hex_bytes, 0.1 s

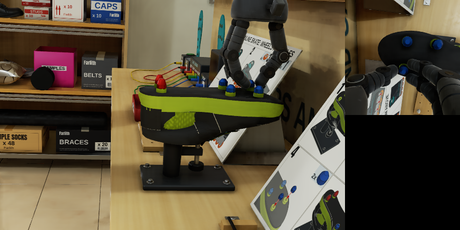R 170 149 884, 0 100 0, -98 0 -18, 15, tips 0 -20 177, 15 18 178, -15 18 178. Base. Camera 359, 2 26 97, 100 -7 0

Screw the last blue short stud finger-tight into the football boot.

7FB7FD80080081C5BBE62800800800800800800800800800800800800
